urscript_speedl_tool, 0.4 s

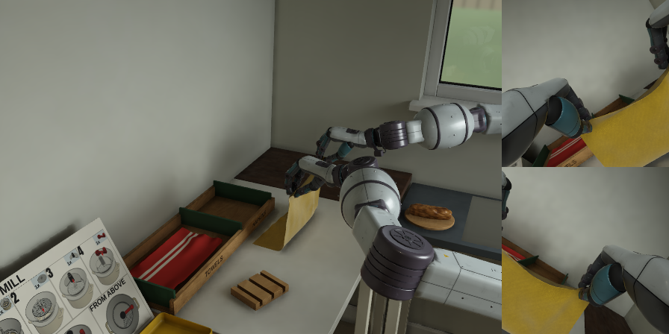R 249 740 1740, -53 82 23, -75 -58 33, 0, tips 22 46 154, 30 63 155, 5 61 154. L 143 745 1516, -48 82 32, 68 58 -45, 0, tips 21 -45 154, 29 -63 155, 6 -63 156. Base. Camera 1803, 1 41 91, 100 -1 0

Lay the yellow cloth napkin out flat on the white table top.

speedl(in_tool([0.000, -0.054, 0.008, 0.00, 0.00, 0.00]), a=5) # right
rq_move(255) # right
set_thumb([0.000, 0.000, 0.000]) # right
set_index([0.000, 0.000, 0.000]) # right
set_middle([0.000, 0.000, 0.000]) # right
speedl(in_tool([0.006, 0.042, 0.007, 0.00, 0.00, 0.00]), a=5) # left
rq_move(254) # left
set_thumb([0.000, 0.000, 0.000]) # left
set_index([0.000, 0.000, 0.000]) # left
set_middle([0.000, 0.000, 0.000]) # left
set_base([0.000, 0.000, 0.000])
